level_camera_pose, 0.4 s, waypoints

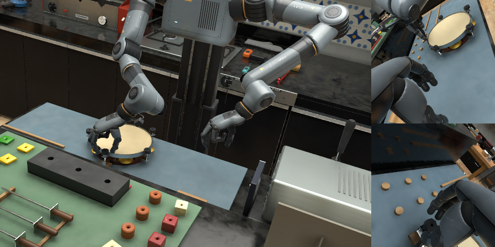R -169 733 1096, 0 100 1, -99 0 -11, 31, tips 17 23 123, 26 71 125, 6 71 125, -13 40 67. L 203 675 1126, 0 100 0, 99 0 16, 55, tips 16 -11 123, 27 -83 125, 6 -83 125, -13 -40 66. Base. Camera 815, 7 48 88, 99 -14 0
R458683524500600501401500489031t500500500i500500500m500500500r500500500 L551669531500600500599500516055t500500500i500500500m500500500r500500500 B500500500

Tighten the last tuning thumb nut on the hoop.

R458684525501600501448501415032i500501500 L550669532500600500599500516056
